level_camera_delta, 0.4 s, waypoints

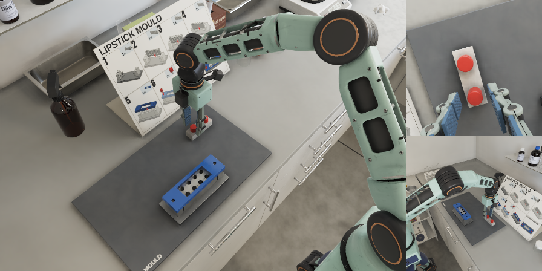R -28 823 634, 0 100 0, 72 0 -70, 42. Base. Camera 1785, 0 81 58, 100 0 0

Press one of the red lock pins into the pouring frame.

R500504500500500500500
